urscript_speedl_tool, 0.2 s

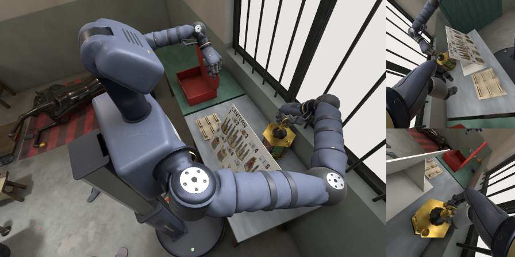R 320 706 520, 0 100 0, -56 0 83, 14, tips 15 31 124, 24 60 125, 6 59 125, -10 43 56, -22 42 51. L 15 605 789, 4 100 -6, -52 7 85, 7, tips 16 -31 125, 15 -62 126, 6 -44 75, -10 -40 66, -22 -39 60. Base. Camera 1733, -11 79 60, 99 14 0

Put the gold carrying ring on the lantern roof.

speedl(in_tool([0.002, 0.003, 0.001, 0.04, 0.00, 0.83]), a=5) # right
rq_move(255) # right
set_thumb([0.003, 0.014, -0.005]) # right
set_index([0.000, 0.000, 0.000]) # right
set_middle([0.000, 0.000, 0.000]) # right
set_ring([0.000, 0.000, 0.000]) # right
set_little([0.000, 0.000, 0.000]) # right
speedl(in_tool([0.000, 0.000, 0.000, 0.00, 0.00, 0.00]), a=5) # left
rq_move(236) # left
set_thumb([0.000, 0.000, 0.000]) # left
set_index([0.000, 0.000, 0.000]) # left
set_middle([0.000, 0.000, 0.000]) # left
set_ring([0.000, 0.000, 0.000]) # left
set_little([0.000, 0.000, 0.000]) # left
set_base([0.000, 0.000, 0.00])
